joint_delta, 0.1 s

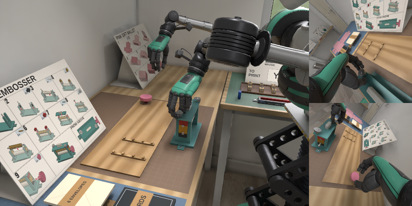R joints 70 67 -45 86 104 -78 -47, 552 -340 913, 0 1 -100, 50 87 1, 28, tips 15 25 124, 23 69 126, 6 68 126, -10 40 66, -21 39 60. L joints 116 9 -108 103 78 -101 142, 458 -5 864, -1 0 -100, -64 -77 0, 29, tips 15 -24 125, 24 -68 126, 7 -69 126, -10 -41 66, -21 -40 59. Torso joints 181. Base. Camera 459 859 1295, 9 -90 -42, -99 -10 1

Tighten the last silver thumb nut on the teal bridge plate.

R500500500500500500500499t499499500i500500500m500500500r500500499l500500500 L500499500499501500497499t500498500i500502500m500502500r500500500l500500500 B500500500
